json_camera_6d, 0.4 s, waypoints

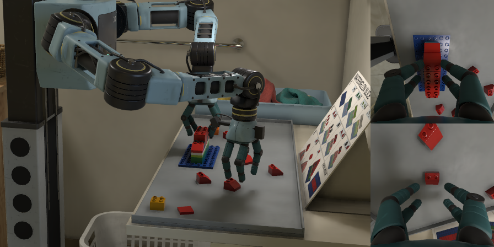R 137 117 1514, -3 97 26, 54 -20 82, 45, tips 19 -31 131, 19 31 131, -19 31 131, -19 -31 131. L 48 18 1779, 0 96 28, 99 5 -16, 24, tips 19 20 130, 19 -20 129, -19 -32 132, -19 29 133. Base. Camera 559, 3 -97 -26
{"right": {"position": [0.137, 0.117, 1.514], "rotation": [-0.841, -0.161, 0.516, 0.540, -0.202, 0.817], "gripper": 0.045, "thumb": [0.019, -0.031, 0.131], "index": [0.019, 0.031, 0.131], "middle": [-0.019, 0.031, 0.131], "ring": [-0.019, -0.031, 0.131]}, "left": {"position": [0.048, 0.018, 1.779], "rotation": [0.164, -0.274, 0.948, 0.987, 0.049, -0.156], "gripper": 0.024, "thumb": [0.019, 0.020, 0.130], "index": [0.019, -0.020, 0.129], "middle": [-0.019, -0.032, 0.132], "ring": [-0.019, 0.029, 0.133]}, "base": [0.000, 0.000, 0.000]}

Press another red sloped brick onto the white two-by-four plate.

{"right": {"position": [0.139, 0.118, 1.514], "rotation": [-0.841, -0.162, 0.515, 0.540, -0.202, 0.817], "gripper": 0.046, "thumb": [0.019, -0.031, 0.131], "index": [0.019, 0.031, 0.131], "middle": [-0.019, 0.031, 0.132], "ring": [-0.019, -0.031, 0.131]}, "left": {"position": [0.050, 0.019, 1.778], "rotation": [0.162, -0.261, 0.952, 0.987, 0.054, -0.153], "gripper": 0.042, "thumb": [0.019, 0.033, 0.131], "index": [0.019, -0.032, 0.130], "middle": [-0.019, -0.040, 0.131], "ring": [-0.019, 0.037, 0.132]}, "base": [0.000, 0.000, 0.000]}
